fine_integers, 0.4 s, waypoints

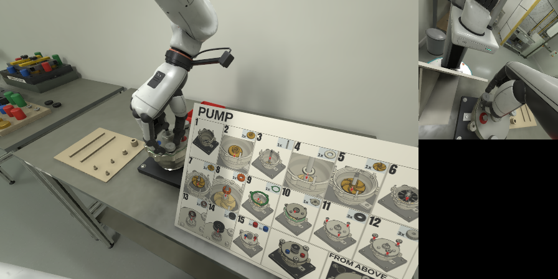R 487 -28 1000, 0 -1 -100, -79 62 0, 12, tips 19 43 176, 22 90 177, 9 64 89, -15 61 80, -31 59 72. Camera 136 -216 1321, 76 17 -63, 18 -98 -5
48697,-2816,100028,13744,-28224,75,1249,1887,4337,17614,2243,9034,17706,890,6397,8858,-1478,6058,7962,-3099,5922,7215

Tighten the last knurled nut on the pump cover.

48655,-2734,99958,15401,-27341,64,1546,2009,4013,17613,2144,9127,17803,890,6297,9658,-1478,5958,8162,-2999,5722,7715
